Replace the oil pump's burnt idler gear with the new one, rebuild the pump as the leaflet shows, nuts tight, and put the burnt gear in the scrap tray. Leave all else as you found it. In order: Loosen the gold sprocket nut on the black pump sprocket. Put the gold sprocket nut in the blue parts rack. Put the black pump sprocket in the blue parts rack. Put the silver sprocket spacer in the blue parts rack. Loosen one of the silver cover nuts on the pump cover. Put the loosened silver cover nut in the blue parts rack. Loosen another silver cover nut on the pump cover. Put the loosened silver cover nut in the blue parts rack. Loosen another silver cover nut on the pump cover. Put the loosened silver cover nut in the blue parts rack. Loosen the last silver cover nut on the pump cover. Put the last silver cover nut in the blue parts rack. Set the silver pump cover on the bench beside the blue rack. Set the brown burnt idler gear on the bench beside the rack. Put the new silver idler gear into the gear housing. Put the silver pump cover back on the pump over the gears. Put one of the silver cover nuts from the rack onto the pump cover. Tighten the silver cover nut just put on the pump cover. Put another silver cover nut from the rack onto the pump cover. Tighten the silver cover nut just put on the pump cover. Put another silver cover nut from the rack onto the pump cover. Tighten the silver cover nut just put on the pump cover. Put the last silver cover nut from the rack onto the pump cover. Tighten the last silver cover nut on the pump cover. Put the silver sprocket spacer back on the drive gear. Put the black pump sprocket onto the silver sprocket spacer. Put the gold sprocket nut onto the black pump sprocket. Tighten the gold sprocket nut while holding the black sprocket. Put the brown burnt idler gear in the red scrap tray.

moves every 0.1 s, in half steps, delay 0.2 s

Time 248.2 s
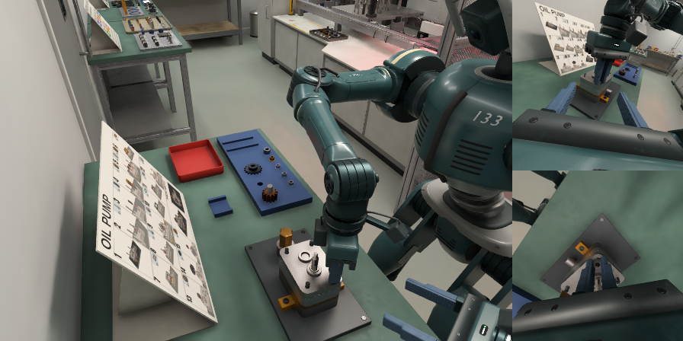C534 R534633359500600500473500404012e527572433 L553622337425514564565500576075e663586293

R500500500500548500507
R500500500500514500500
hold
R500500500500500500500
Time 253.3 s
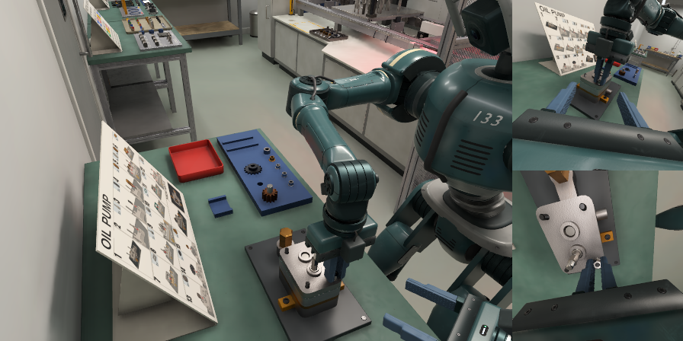C534 R534633359500600500596500528012e526578433 L553622337425514564565500576075e663586293

R498500501502616499500
R500500500502618499500
R500500500500618500500
R500500500500616500500
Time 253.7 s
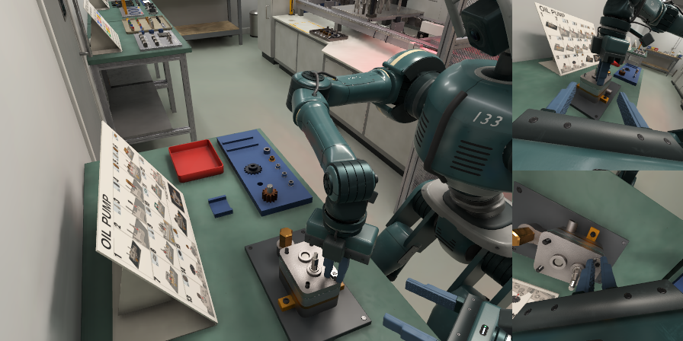C534 R534634359500600500582500442012e526575433 L553622337425514564565500576075e664586293

R500500500502614499500
R500500500501616497500
R500500500499616498500
R500500500500612500500
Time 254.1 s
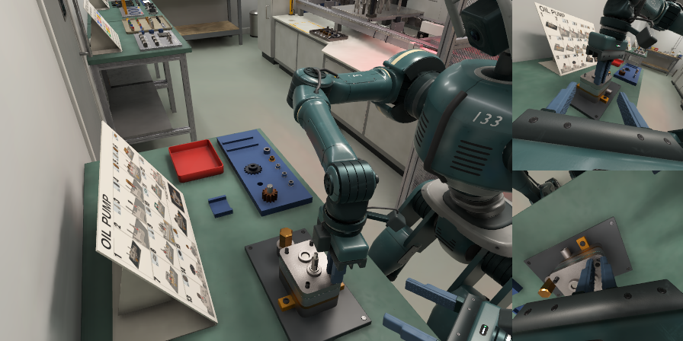C534 R534634359500600500495500400012e527572433 L553622337425514564565500576075e664586293

R500500500500596500500
R500500500499572498500
R500500500499540498500
hold
